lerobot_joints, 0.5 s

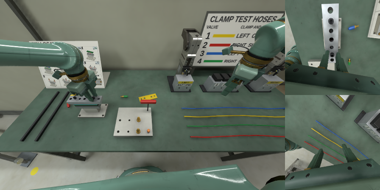R joints 110 79 -93 114 -126 121 -50, 401 -404 201, 0 -1 -100, 69 -72 0, 61. L joints 123 41 -124 109 127 -82 153, 462 209 137, 0 1 -100, 94 -35 0, 22. Torso joints 322. Base. Camera 149 -7 503, 63 -6 -77, -10 -100 0
{"right_j1.pos": 110.3, "right_j2.pos": 79.4, "right_j3.pos": -93.1, "right_j4.pos": 114.3, "right_j5.pos": -125.8, "right_j6.pos": 121.1, "right_j7.pos": -50.2, "right_grip.pos": 55, "left_j1.pos": 122.7, "left_j2.pos": 41.1, "left_j3.pos": -123.6, "left_j4.pos": 109.2, "left_j5.pos": 126.6, "left_j6.pos": -82.0, "left_j7.pos": 153.4, "left_grip.pos": 20, "t1.pos": 321.9, "forward.pos": 0.0, "left.pos": 0.0, "turn_left.pos": 0.0}

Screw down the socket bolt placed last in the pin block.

{"right_j1.pos": 110.3, "right_j2.pos": 79.4, "right_j3.pos": -93.1, "right_j4.pos": 114.2, "right_j5.pos": -125.8, "right_j6.pos": 121.1, "right_j7.pos": -50.2, "right_grip.pos": 55, "left_j1.pos": 122.6, "left_j2.pos": 41.1, "left_j3.pos": -123.4, "left_j4.pos": 109.0, "left_j5.pos": 126.7, "left_j6.pos": -82.2, "left_j7.pos": 152.9, "left_grip.pos": 0, "t1.pos": 321.9, "forward.pos": -0.1, "left.pos": -0.1, "turn_left.pos": 0.0}
